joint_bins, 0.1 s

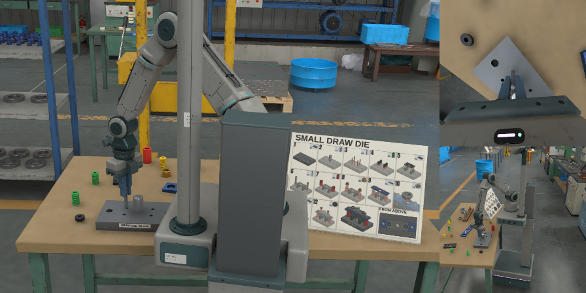R joints -55 45 10 110 -16 26 15, 277 427 89, 0 1 -100, 88 -47 0, 9. Torso joints 615. Base. Camera -1068 -55 809, 92 13 -37, 15 -99 3

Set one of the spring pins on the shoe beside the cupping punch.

128 129 128 128 127 127 127 1 128 128 128 128
